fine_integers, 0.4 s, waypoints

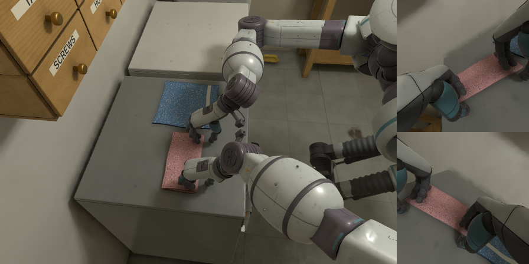R 706 136 28, 1 5 -100, 100 3 1, 27, tips 21 34 153, 30 82 155, 6 82 155. L 700 307 26, 2 -4 -100, -100 -4 -1, 27, tips 21 -34 153, 30 -82 155, 6 -82 154. Camera 614 688 845, 12 -57 -81, -99 -13 -5
70571,13581,2764,-21640,-22297,-674,2713,2150,3436,15308,2995,8191,15485,590,8187,15453,70008,30715,2595,22480,-21694,611,2730,2137,-3416,15279,2990,-8182,15457,616,-8189,15418

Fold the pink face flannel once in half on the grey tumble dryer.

69634,12199,7911,-21627,-22281,-654,4147,2140,2617,15306,2997,9020,15486,588,9017,15459,68870,32086,7737,22467,-21656,536,4389,2126,-2487,15276,2993,-9125,15458,614,-9156,15424
